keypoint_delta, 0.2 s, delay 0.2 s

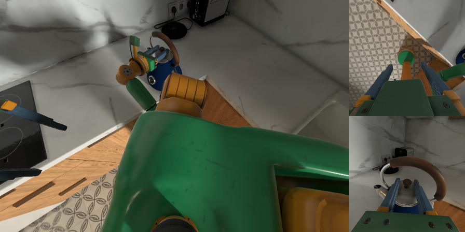R -55 355 476, 48 22 85, 87 0 -49, 38. L -261 242 35, 0 100 0, 19 0 98, 80. Camera 1425, 0 92 40, 100 0 0

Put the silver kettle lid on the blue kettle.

R488495478500499500500499500 L500500499500499500500500500
